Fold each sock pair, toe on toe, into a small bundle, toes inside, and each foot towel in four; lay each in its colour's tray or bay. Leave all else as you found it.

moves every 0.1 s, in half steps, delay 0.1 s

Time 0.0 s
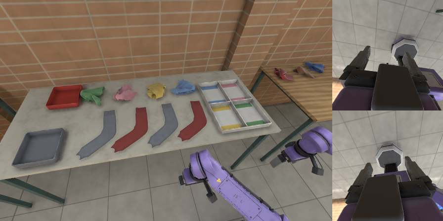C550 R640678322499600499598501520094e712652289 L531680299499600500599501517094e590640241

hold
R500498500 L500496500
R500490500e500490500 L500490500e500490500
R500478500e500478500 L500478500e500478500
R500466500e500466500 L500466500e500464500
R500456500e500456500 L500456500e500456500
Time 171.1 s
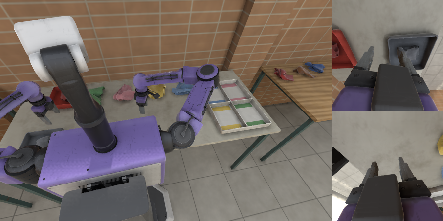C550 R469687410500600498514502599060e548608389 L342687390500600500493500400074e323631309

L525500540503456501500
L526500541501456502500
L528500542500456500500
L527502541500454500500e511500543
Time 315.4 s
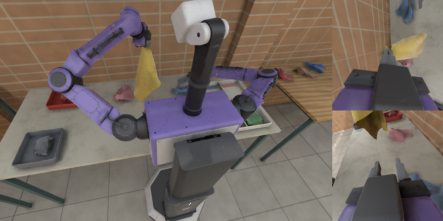C550 R526677463409540487486501599044e634629415 L478603448521573565483568429003e406602369

R499502507502492504500 L500500500508528525500
L502500499505520517500
R499502503
hold
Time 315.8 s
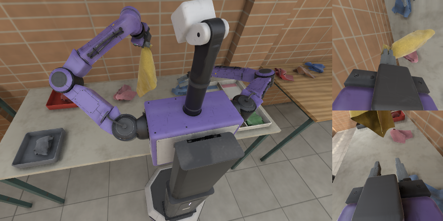C550 R526678464409539484482500598044e633629417 L478603448521574564466567434003e406603370

hold
hold
hold
hold
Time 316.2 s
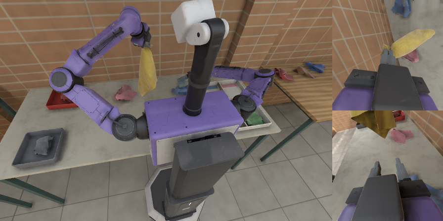C550 R526678464409539484482500598044e633630417 L478603448521574564466567434003e406603370

hold
hold
hold
hold
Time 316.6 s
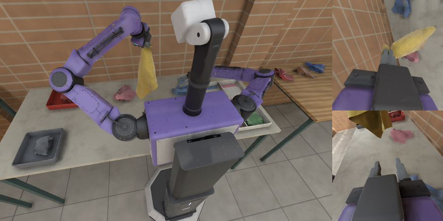C550 R526678464409539484482500598044e633630417 L478603448521574564466567434003e406603370

hold
hold
hold
R497498499
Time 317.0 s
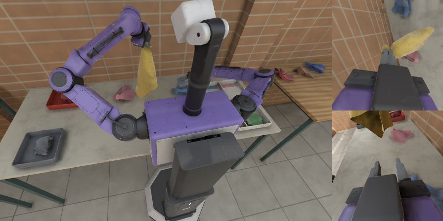C550 R526678464409539484482500598044e633630417 L478603448521574564466567434003e406603370

R488498496499498498500
R475494493499498498504
R462490492500498496500
R452488489500498496500
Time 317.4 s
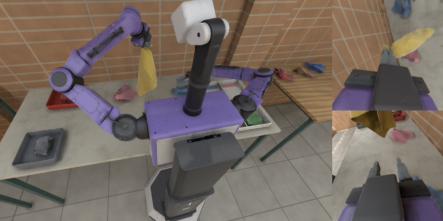C550 R524677463410539483481500598048e632629418 L478603448521574564466567434003e406603370

R447486492502498495500
R443486493502498495500
R441486494
R441486492500500496503
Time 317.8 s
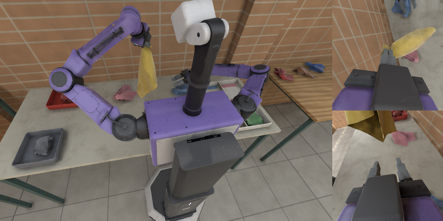C550 R514675462411542482480500598048e627627422 L478603448521574564466567434003e406603370

R443486489500500496500
R448486489502498495497
R455486490500498496500
R461486494500498496500
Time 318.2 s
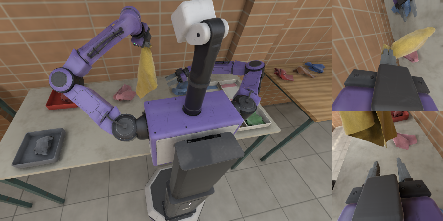C550 R503672460413545481479500598048e619623426 L478603448521574564466567434003e406603370

R471490497500500496500
R480494499502500495500
R489496500
hold
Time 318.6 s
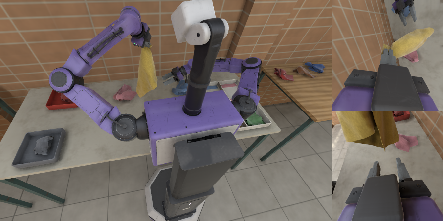C550 R499671459414548481479500598048e615620428 L478603448521574564466567434003e406603370

hold
hold
hold
hold
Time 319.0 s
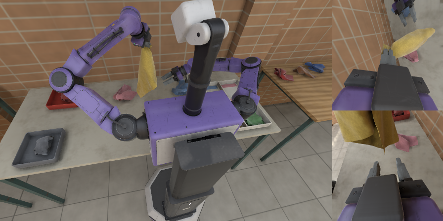C550 R499671459414548481479500598048e615620428 L478603448521574564466567434003e406603370

R497500499
R490502496499500503500
R478502494
R468504491498502505500
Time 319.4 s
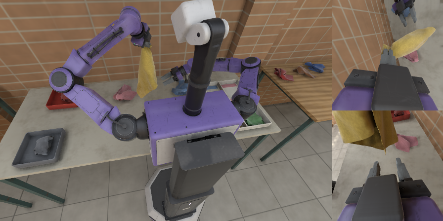C550 R498671459414547481479500598048e615620428 L478603448521574564466567434003e406603370

R462504492498504505500
R459506489499504507500
R456504488
R454504489500504506500
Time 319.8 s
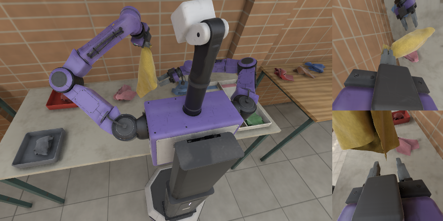C550 R491672458412544482480501598048e611622430 L478603448521574564466567434003e406603370

R452504487
R452508487500504506500
R452508489499502507500
R456506492499504507500
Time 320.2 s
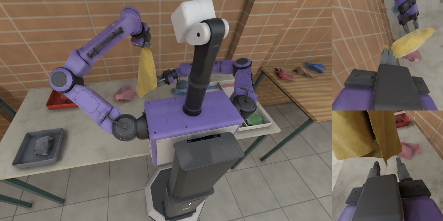C550 R483673455410541484482500598048e606624432 L478603448521574564466567434003e406603370

R461506494498504505500
R465504493500504504500
R471502492500504506500
R478502494500502506500
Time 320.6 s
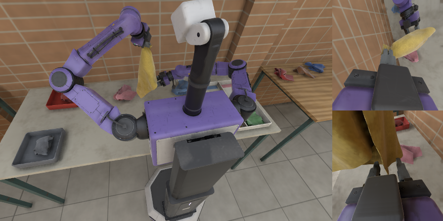C550 R476674454409538485484500599048e601628434 L478603448521574564466567434003e406603370

R486504497498502505500
R493502499500502504500
R497500499
hold
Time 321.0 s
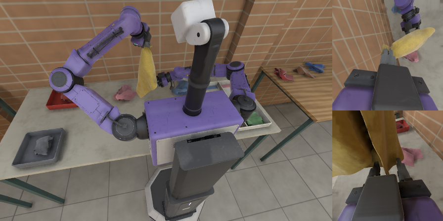C550 R473675454408535486485500599048e600631434 L478603448521574564466567434003e406603370

hold
hold
hold
R497500497500500500496
R494502496500500500492
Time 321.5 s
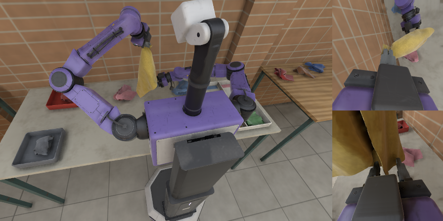C550 R473674454407535486485500599048e600631434 L478603448521574564466567434003e406603370

R491502493
R491502495
hold
hold
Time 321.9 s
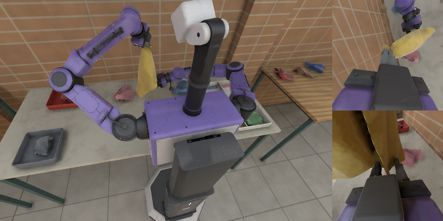C550 R472675453407535486485500599040e599631434 L478603448521574564466567434003e406603370

hold
R500500500500500500490
hold
hold
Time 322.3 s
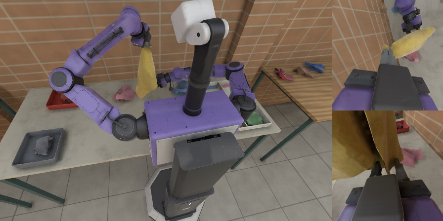C550 R472675453407535486485500599032e599631434 L478603448521574564466567434003e406603370

hold
R501500497500500500490
hold
hold
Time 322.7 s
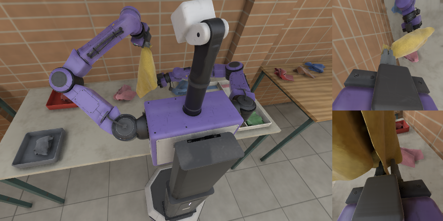C550 R472675452407535486485500599020e599631434 L478603448521574564466567434003e406603370

hold
R500500500500500500490
hold
hold
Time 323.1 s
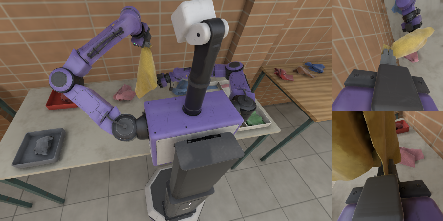C550 R472675452407535486485500599010e599631434 L478603448521574564466567434003e406603370

hold
R500500500500500500495
R500500500500500500495
hold
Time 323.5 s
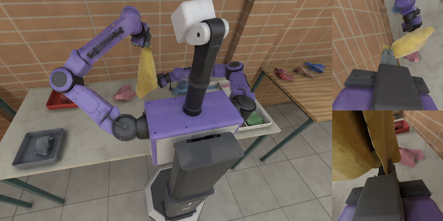C550 R472675452407535486485500599007e599631434 L478603448521574564466567434003e406603370

hold
hold
hold
hold
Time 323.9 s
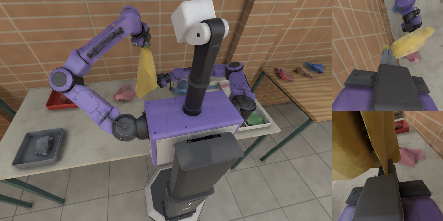C550 R472675452407535486485500599007e599631434 L478603448521574564466567434003e406603370

hold
hold
hold
R513494499500500494500 L498500496497488493500
R525490498502500488500 L496500495491476484500
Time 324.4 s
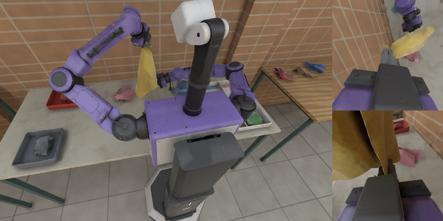C550 R472675452407535486485500599007e599631434 L478603448521574564466567434003e406603370

R537484500502498484500 L494500492489466479500
R543484500503498481500 L494500490488464477500
R546484503503498481500 L492502490488464477500e501490491
R548482502503498481500 L492502490488464477500e501492493
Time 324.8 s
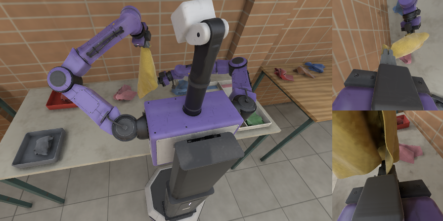C550 R478672452411544486485500599007e602620433 L477603447518575563488566425003e406600368

R550482501501498482500 L492502490486464477500e501490493
R551482498501498482500 L491500489486464477500e501488491
R555482497503498481500 L491500489486464477500
R555482497503498481500 L490500487488464477500
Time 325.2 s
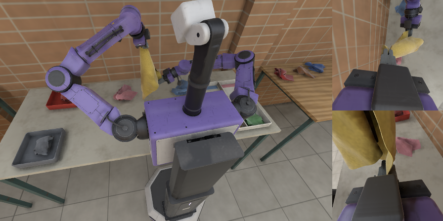C550 R486670453416552486484500599007e605612430 L476603445516577561511560421003e407599367

R557480496503498481500 L490502487488464477500
R555478497503498481500 L492502486488464477500
R554478495503498481500 L491502489486464477500
R552480496501498482500 L491500489486464477500
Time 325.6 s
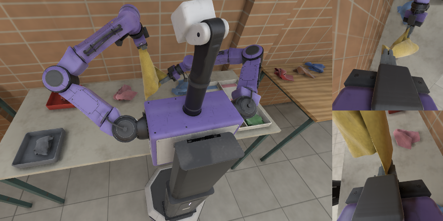C550 R496666452422561487483500599007e609603425 L474604443514580559537551422002e406597364

R550482497501498482500 L491500489488464477500
R548480495501498480500 L493502488489464479500
R545480494502498480500 L492506486490464480500e501494491
R543482493502498480500 L491510484489462485500
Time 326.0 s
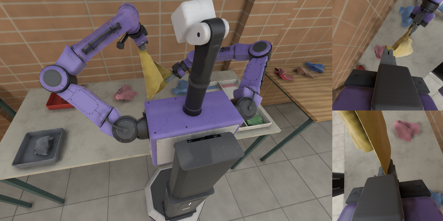C550 R506662451430570487483501598007e613593419 L472604441512582555562537431002e407594361

R542482491505498481500 L489512485490460487500
R542480491503498481500 L489516485491458489500
R544478491503498481500 L491518484491458489500
R544478491502500480500 L491524484491460489500
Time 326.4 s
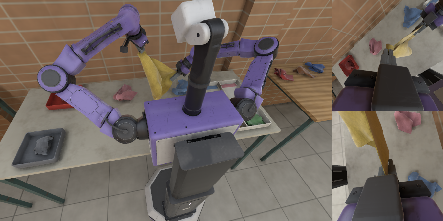C550 R512659450438577488482501598007e614589415 L470606438507584553578529444002e407593360

R541480490502500480500 L492526486491460489500
R540480488502498480500 L492530486490460487500e501494493
R539480488502498480500 L492534486490458487500e500496496
R535482490503498481500 L493534488491460489500
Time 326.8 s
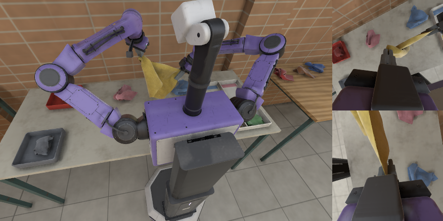C550 R520655448448585489481501598007e615582408 L469612435500587549592519467002e407590357

R523488493 L494524492495472493500
R511494495501500493500
hold
hold
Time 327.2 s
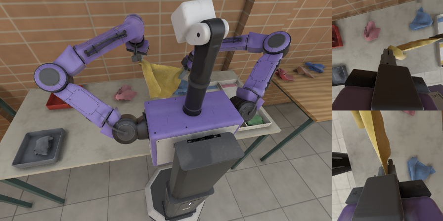C550 R524653447454588490481501598007e615579405 L468616434496589546597514481002e408590357

hold
R513494499501500493500 L500512494496486495500
R526488496502500488500 L497524488494472490500
R532484493504500483500 L498534484493462488500
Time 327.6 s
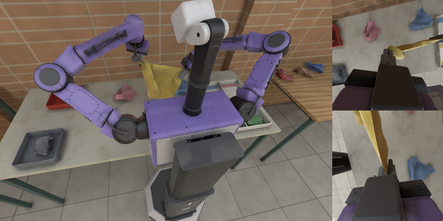C550 R524653447456589490481501598007e614579405 L468616434496589545598513483002e408590357

R530484490503498481500e498484479 L495536483491460489500
R528484489502498480500 L496536484491460489500
R523486488502498480500 L495534489491458489500
R521486489503500481500 L498536490492458490500e506492504
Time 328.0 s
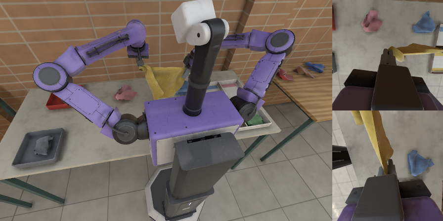C550 R530650445467594492481501598007e613575400 L467623430492592539600505509003e409588355

R518488486503500481500 L497538488491458493500
R516490487504500483500 L498542486491458493500
R514490486502498484500 L498544486491458495500
R514492488502498484500e488488487 L499546487491458495500
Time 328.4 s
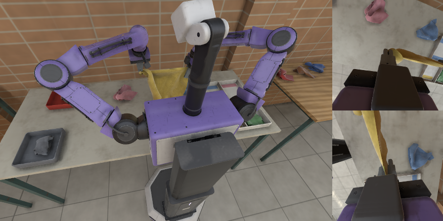C550 R533648443476597494481501598007e611572397 L467629429489594532595501531003e410586356

R513492488502498484500e490492491 L499548487491458495500
R513492490504500483500e491494495 L498546490491458495500
R513492490504500483500e492496497 L498542490491458495500
R511494491504498483500e490496497 L499538492491458495500
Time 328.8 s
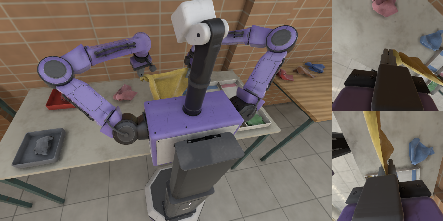C550 R535647441486599496480501598007e609570395 L467637426485596524584500554003e412584357

R509496490502498484500e487496501 L501532491491456495500
R507496491502498484500e484496502 L501526493491456495500
R506496493502500484500e484496504 L502518495494460496500
R503498497502500488500e488498503 L501510497495472498500
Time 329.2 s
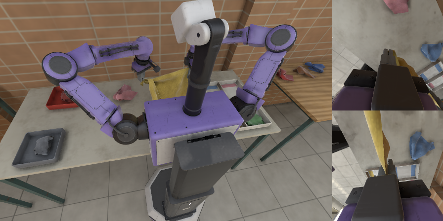C550 R537646440496600498480502598007e607569395 L467643425483597515567501574002e416582359

hold
hold
hold
hold
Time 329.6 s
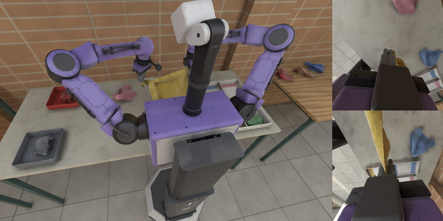C550 R537646439501600498480502598007e606569395 L467645424482598510557502582003e418580360

hold
hold
hold
hold
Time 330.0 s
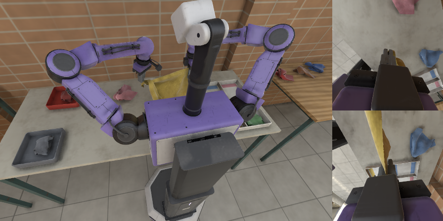C550 R537646439501600498480502598007e606569395 L467644424482598510557502582003e418580360

L499500498495530504500
L499502498489558509500e485522515
L497502499483580511500
L496502500481584512500
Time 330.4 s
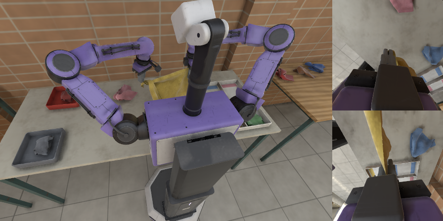C550 R537646439501600498480502598007e606569395 L467645424481598510573507568003e416583362

L496502500480586515500e487526521
L497502499480586515500
R502498499 L499502498482586514500
L497502499482586514500e489528520
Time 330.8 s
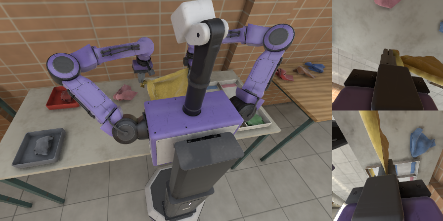C550 R537646439501600498480502598007e606569395 L466645424479597509594518528003e414586365

L497502499479586513500
L498500501477586514500
L499500503477586514500e497524523
L501500502476586514500
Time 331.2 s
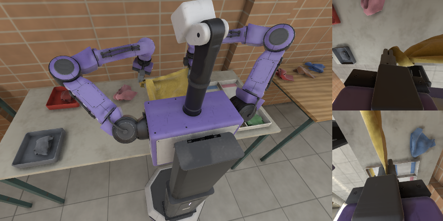C550 R537646439501600498480502598007e606569395 L466645425476597509593525474002e413591368

L500502500475584512500
L499502498475584512500e498524520
L497502499475584512500
L497500499476586514500
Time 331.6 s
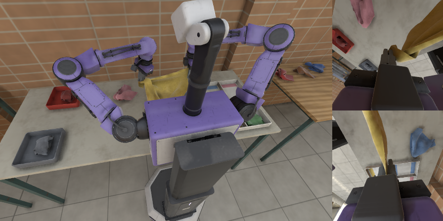C550 R537646439501600498480502598007e605569395 L467645425474596508561523424002e412596373

L496500500475586512500e498528520
L496500500472586511500
L496502500471584510500
L494504500470586510500
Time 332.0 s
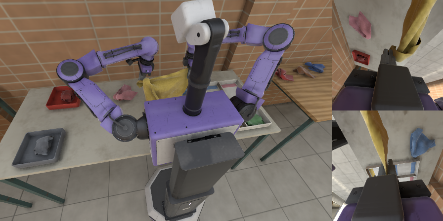C550 R537646439501600498480502598007e605568395 L467645425472596508520514403002e412599376

L493504499470586512500
L490502497470586512500
L490502497470586512500e500508506
L488502498470588512500e501502502
